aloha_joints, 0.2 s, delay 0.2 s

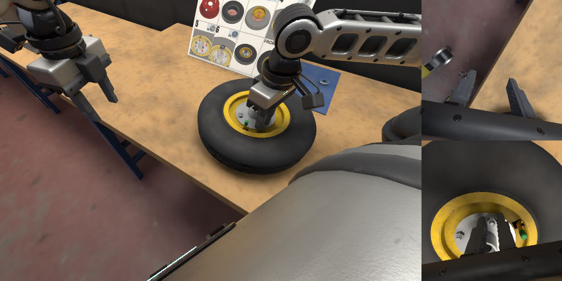R joints 51 85 -52 138 87 -91 -139, 284 -307 86, 0 0 -100, -17 99 0, 17. L joints 101 13 -95 81 -79 89 -71, 466 11 152, 0 0 -100, 65 -76 0, 50. Torso joints 352. Base. Head -32 54. Camera 102 -39 415, 50 -31 -81, -53 -85 0
[1.766, 0.226, -1.658, 1.421, -1.378, 1.560, -1.247, 0.46, 0.885, 1.491, -0.913, 2.400, 1.519, -1.594, -2.422, 0.15, 0.352, 0.000, 0.000, 0.000, -0.557, 0.943]

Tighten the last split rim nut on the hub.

[1.766, 0.226, -1.658, 1.421, -1.378, 1.560, -1.247, 0.46, 0.880, 1.491, -0.913, 2.400, 1.515, -1.591, -2.531, 0.15, 0.352, 0.000, 0.000, 0.000, -0.557, 0.943]
